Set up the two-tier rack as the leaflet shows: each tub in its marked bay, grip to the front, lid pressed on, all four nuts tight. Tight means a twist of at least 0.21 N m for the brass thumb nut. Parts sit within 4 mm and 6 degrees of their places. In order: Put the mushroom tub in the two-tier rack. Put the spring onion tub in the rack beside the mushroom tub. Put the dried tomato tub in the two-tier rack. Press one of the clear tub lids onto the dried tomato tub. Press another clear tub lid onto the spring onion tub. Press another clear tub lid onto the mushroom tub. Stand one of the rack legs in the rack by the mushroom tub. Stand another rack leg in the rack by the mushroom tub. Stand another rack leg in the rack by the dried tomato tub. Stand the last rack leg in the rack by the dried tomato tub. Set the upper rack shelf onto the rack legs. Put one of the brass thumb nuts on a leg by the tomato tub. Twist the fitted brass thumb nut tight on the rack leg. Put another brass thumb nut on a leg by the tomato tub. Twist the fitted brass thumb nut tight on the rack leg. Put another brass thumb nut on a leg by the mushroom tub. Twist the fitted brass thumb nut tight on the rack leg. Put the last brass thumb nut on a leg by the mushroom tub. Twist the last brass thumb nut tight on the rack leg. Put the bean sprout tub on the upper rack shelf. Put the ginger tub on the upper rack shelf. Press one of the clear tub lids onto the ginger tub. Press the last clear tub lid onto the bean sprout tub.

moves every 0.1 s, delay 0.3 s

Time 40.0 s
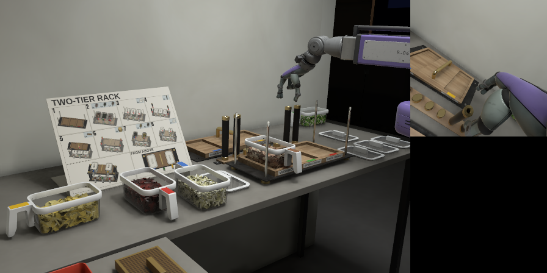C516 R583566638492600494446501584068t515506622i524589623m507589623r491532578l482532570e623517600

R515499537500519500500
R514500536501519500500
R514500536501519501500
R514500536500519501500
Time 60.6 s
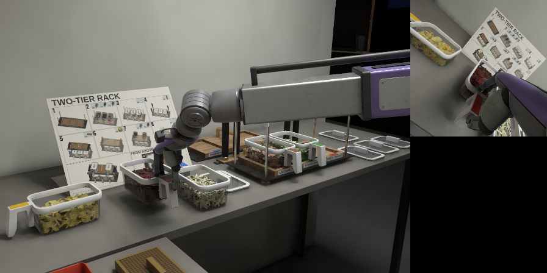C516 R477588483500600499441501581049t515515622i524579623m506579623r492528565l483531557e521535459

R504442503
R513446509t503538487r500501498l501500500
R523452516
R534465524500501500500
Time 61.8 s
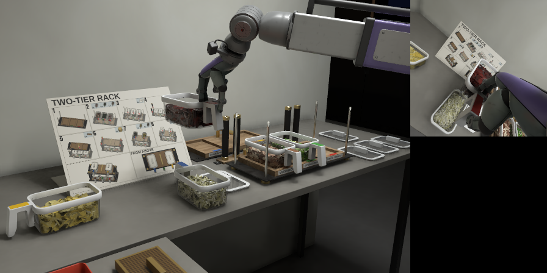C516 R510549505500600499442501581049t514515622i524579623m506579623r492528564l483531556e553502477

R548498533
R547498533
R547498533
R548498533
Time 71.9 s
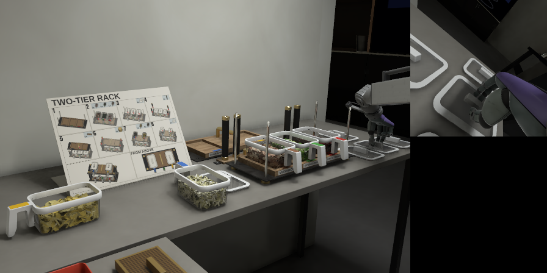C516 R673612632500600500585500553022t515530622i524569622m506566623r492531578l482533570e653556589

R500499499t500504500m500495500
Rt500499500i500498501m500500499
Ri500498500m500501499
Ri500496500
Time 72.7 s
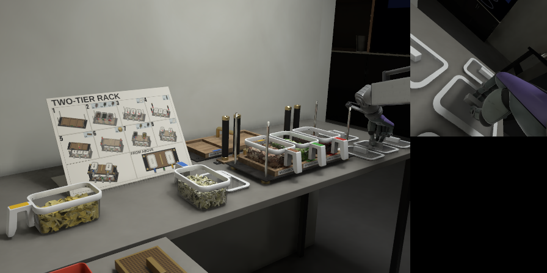C516 R673612632500600500585500553014t515533622i524563623m507562623r492531578l482533570e653556589

hold
Rt500502499i500503500
Rt501510497i499499500m500496499r500500498l501499499
Rt502517493i498495498m499493497r500499496l501499496
Rt502521492i498490498m499489496l502499496
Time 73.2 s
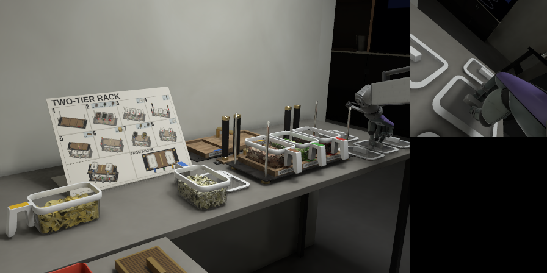C516 R673612632500600500585500553013t515533622i524560622m507562623r492531578l482533570e653556589

Rr500499496l502499496
Rt502518493r500499496l502499496
Ri499490497r500499496l501499496
Ri499491498r500499496l501499496
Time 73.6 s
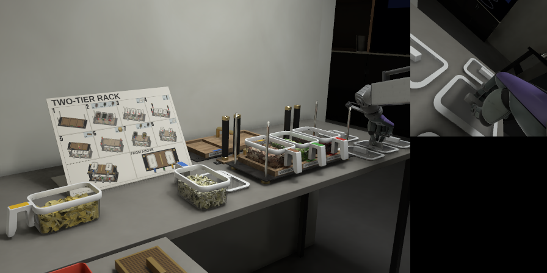C516 R673612632500600500585500553009t515537621i523561623m506561622r492531575l483531567e653556589

R500497499r500499496l501499496
R499488499
R497478497500499500500r500499496l500500498
R490466493
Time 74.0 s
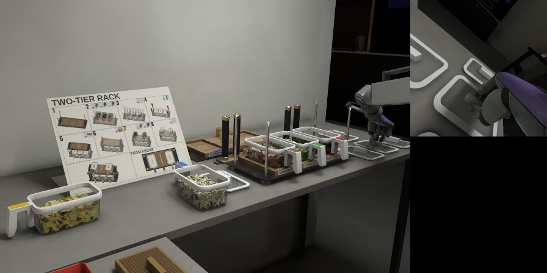C516 R673612632500600500585500553009t515536621i524561622m506560623r492529571l484530562e653556589

R482457490r500499496l500501499
R477452488
R476451487
R477449487r500500497l500501499
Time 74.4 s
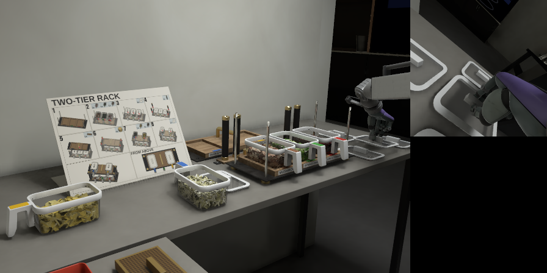C516 R670602630500600500584500554009t515536621i523560622m506560623r492528568l484530559e650545587

R477450487500499500500
R477451487
R476451487
R474452486
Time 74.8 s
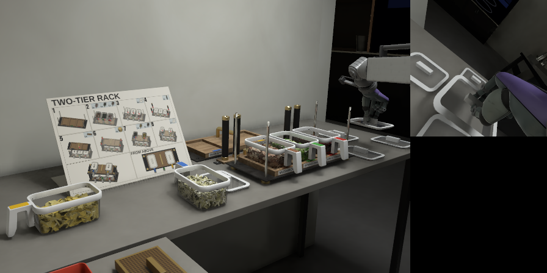C516 R660581625501600500584499554009t515536621i523560622m506560623r492528566l483531557e641527581

R471453485t501518492r500501498
R467459482
R462466480
R457475477500499500500
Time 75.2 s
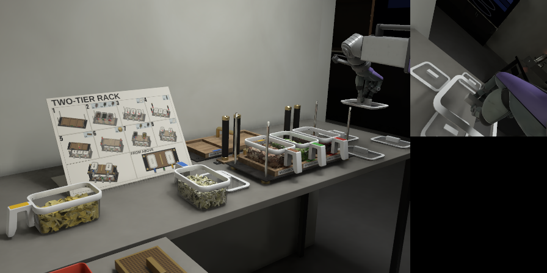C516 R649561620501600501584499555009t515536621i523560622m506560623r492528565l483531556e632510576

R454484476
R452494475
R452502475
R456514476
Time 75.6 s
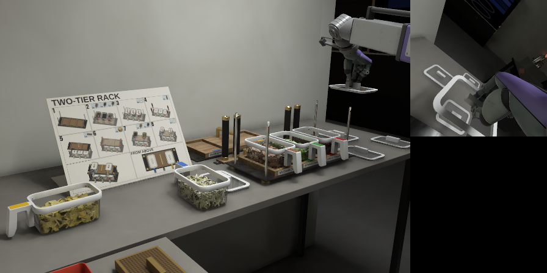C516 R632548612501600501583499555009t514536621i523560622m506560623r492529564l483531556e617501568

R462527479500499501500
R473540485
R484547491
R493551496
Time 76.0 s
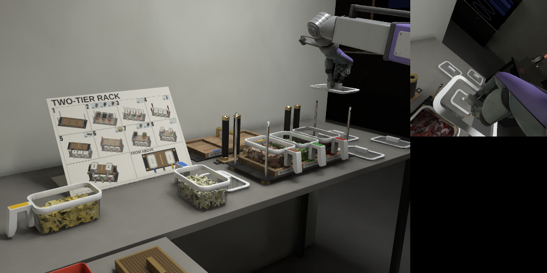C516 R612552602501600501583498555009t514536621i523560622m506560623r492529564l483531556e601506560

R498548498499499501500
R501539499
R502527500
R502514500
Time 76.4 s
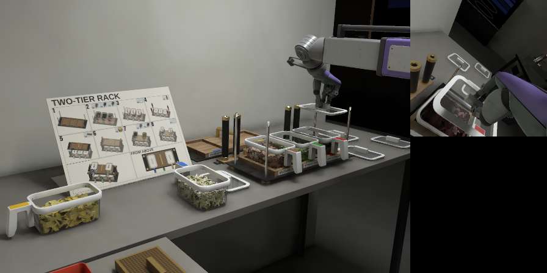C516 R606572599501600501583499556009t514536621i523560622m506560623r492529564l483531556e597524558

hold
Rt502518492i499493498m499489495
hold
R501498499
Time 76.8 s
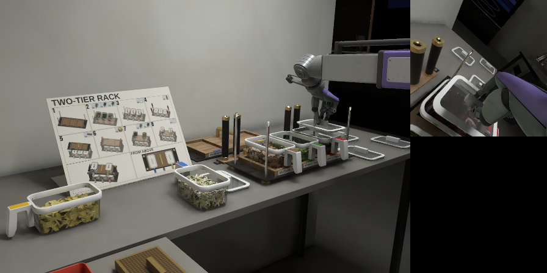C516 R606583599500600500582500557009t514536621i523560622m506560623r492529564l483531556e597530558

hold
hold
hold
R502498499
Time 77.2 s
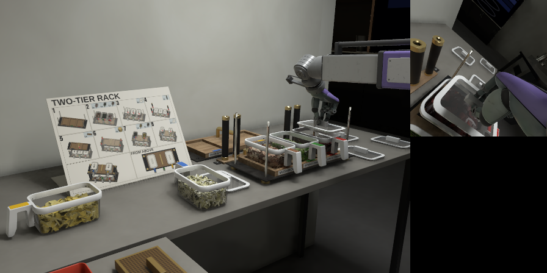C516 R606582599500600500582500557009t514536621i523560622m505560622r492529564l483531556e597530558

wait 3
R497504501500500495500
R494509503501501491500
R494509504501501493500
R496507503500500496500
R495504501
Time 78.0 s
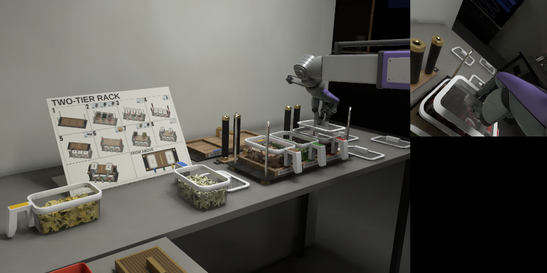C516 R605584599505600500582496557009t514536621i523560622m505560622r492529564l483531556e593533559

R494501501500500500500
R497501501500500503500
R500502500500500505500
R503503499500500506500
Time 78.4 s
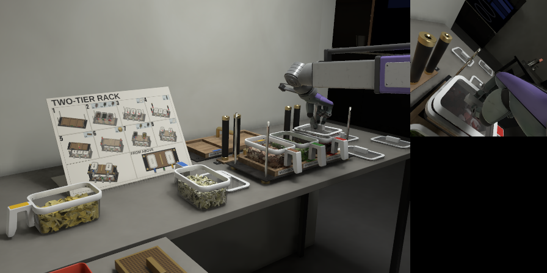C516 R603587600510599500582491556009t514536621i523560622m505560622r492529564l483531556e590536560

R503504499500500505500
R503506499500500504500
R503508499
R502511500
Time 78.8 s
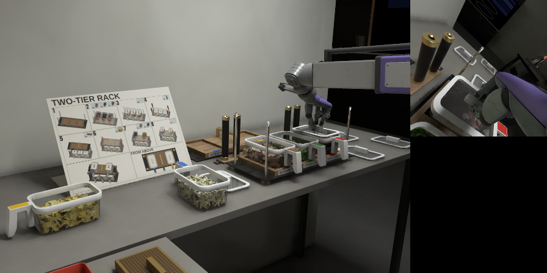C516 R602588601504600500583497556009t514536621i523560622m505560623r492529564l483531556e592536560

R502513500t503519492i499492498m500491496
R502513500
hold
R502507500
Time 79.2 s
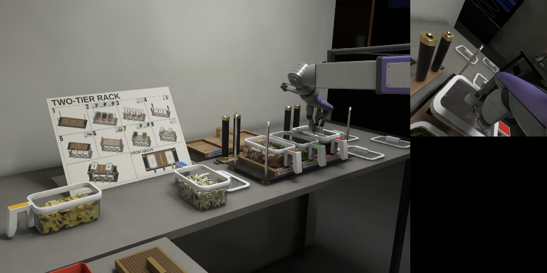C516 R602589601501600501583498556008t514536621i523560622m505560622r492529564l483531556e593537560

R501501500
R501496500
R502493499
R502493499
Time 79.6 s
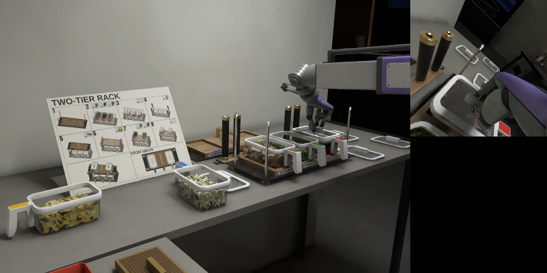C516 R602589601501600500583499556009t515536621i524560622m506560622r492529564l483531556e593536560

hold
hold
hold
R501500500500500499500t501510497i499496499m500495498
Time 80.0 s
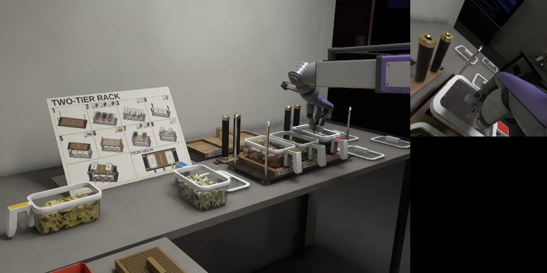C516 R602588601501600500583499556009t515536621i524560622m506560622r492529564l483531556e593535560

R501502500499501498500t500500499i500501500m500501500r500500499
Rt500499500r500500501
Rm500501500r499500500
R501496499t500499500i500501500r500500499
R501493499m500501500r500500499
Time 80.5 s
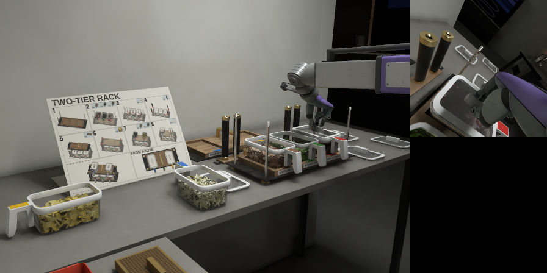C516 R602589601503600499583498555011t515535621i524561623m506561623r493529564l483531556e592536561

R501485499500498500500t500496500i500504501m500504500
R501477499500495500500t500492500i500508500m500508500r500500504l500500506
R502473499500489500500t500491500i500508500m500508500r499501509l499500505
R502473499500484500500t501494501i500506500l499500509
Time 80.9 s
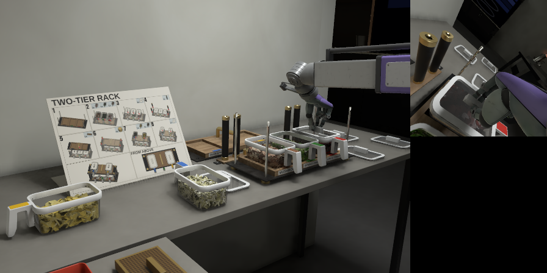C516 R602587601503600499583498556014t514533621i524562623m506563623r493529564l483531556e592534561

R503476499500482500500i500503499l500500504
R503477500500481501500r499502506l500501507
R504479500500480501500i500500499r500501503l500501506
R506480500500480500500r500501503
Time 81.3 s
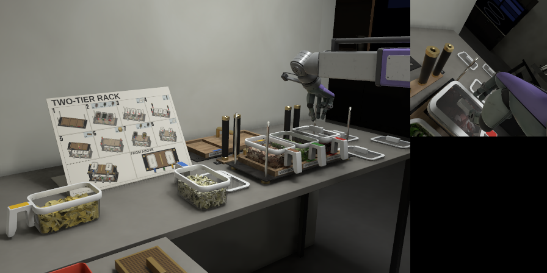C516 R602576601504600499572498569031t515525622i524571624m506571623r492529573l482531563e597524556

R508481500500480500500r500501501
R509483501501481501500l500501502
R510484502501481501500
R512486502500480501500
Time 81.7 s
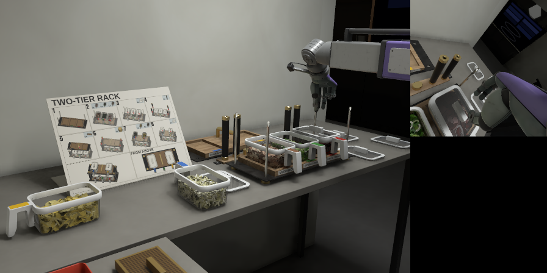C516 R604568601504600500549498587031t515524622i524571623m506571623r491531577l482532569e605518552

R513488502500480501500
R515489502500481501500
R516491503500481500500
R518492503500481500500
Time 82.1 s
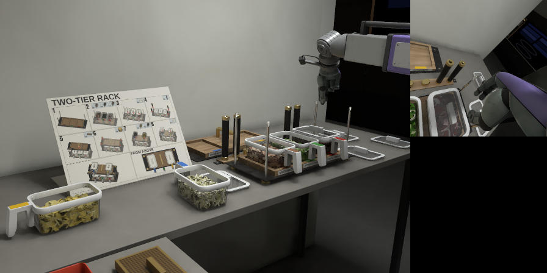C516 R608562602503600501523498597031t515525622i524571623m506571623r491532578l482532570e616513550

R519493504500481501500
R520494504500480501500
R522497504500480500500
R523498505500480500500
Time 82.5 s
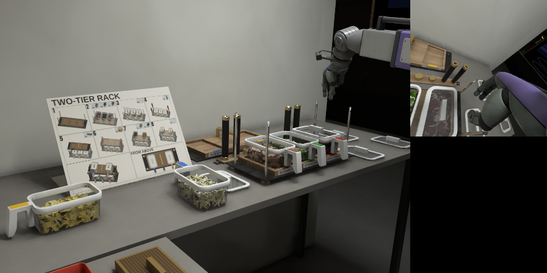C516 R614558603502600502495498600031t515525622i524571623m506571623r491532578l482532570e628510552

R523500505500481501500
R523501505499481501500
R522503504499481500500
R520504504500480500500
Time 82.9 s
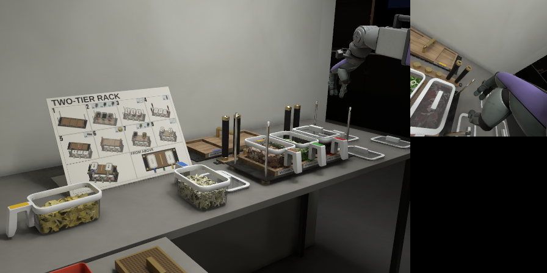C516 R623557606501600502467498594031t515525622i524571623m506571623r491532578l482532570e642510556

R519506504500480500500
R518507504500480500500
R517509503500481500500
R515510502499481501500
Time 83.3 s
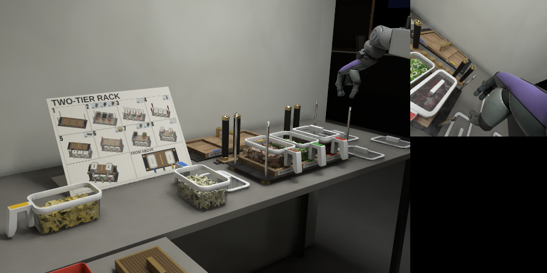C516 R631559607500600502442499581031t515525622i524571623m506571623r491532578l482532570e654511562

R514512502499481500500
R513513503499480500500
R512514502500480500500
R511516502500481500500
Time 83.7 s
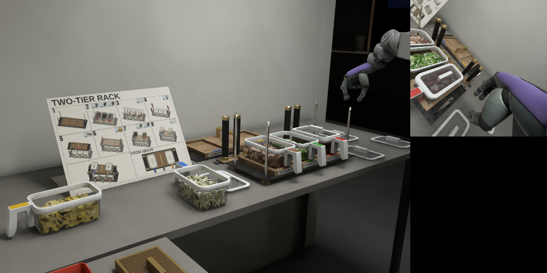C516 R638563609499600502421499562031t515525622i524571623m506571623r491532578l482532570e664515570

R510517502499481500500
R508519502499480500500
R507520501499480500500
R507521500500481500500
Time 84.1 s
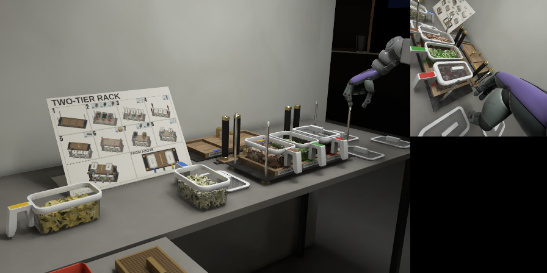C516 R642570610499600502407499537031t515525622i524571623m506571623r491532578l482532570e670521578

R506522500500481500500
R505522501499481500500
R505521501499481500500
R506522501500481500500
